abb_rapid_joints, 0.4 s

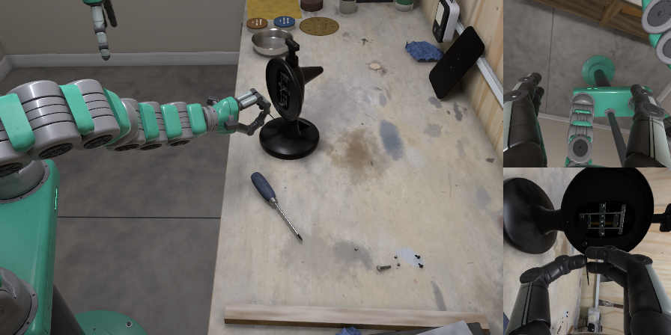R joints -32 7 20 32 11 -18 -44, 736 47 164, 95 23 -22, 21 6 98, 0, tips 0 -10 129, 12 6 130, -12 6 130. L joints -9 -1 1 17 -3 38 94, 401 173 357, 0 0 -100, -8 -100 0, 126, tips 0 75 145, 12 -74 147, -12 -74 147. Camera 494 -829 845, 16 70 -69, 97 -25 -4
T_ROB_R: MoveAbsJ [-31.8,6.6,20.4,32.1,11.3,-18.5,-43.8], vmax, fine, tool0;
T_ROB_R: g_MoveTo 0.0;
T_ROB_R: Set_thumb [0.0,-9.6,129.2];
T_ROB_R: Set_index [11.5,5.8,130.2];
T_ROB_R: Set_middle [-11.5,5.9,130.3];
T_ROB_L: MoveAbsJ [-9.3,-0.9,1.2,17.3,-2.6,37.8,94.1], vmax, fine, tool0;
T_ROB_L: g_MoveTo 126.1;
T_ROB_L: Set_thumb [0.0,75.2,145.4];
T_ROB_L: Set_index [11.5,-74.1,146.5];
T_ROB_L: Set_middle [-11.5,-74.1,146.5];

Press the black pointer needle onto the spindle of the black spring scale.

T_ROB_R: MoveAbsJ [-32.2,6.9,20.7,32.3,9.6,-19.3,-43.0], vmax, fine, tool0;
T_ROB_R: Set_thumb [0.0,-7.3,127.9];
T_ROB_R: Set_index [11.5,1.9,127.6];
T_ROB_R: Set_middle [-11.5,4.8,129.0];
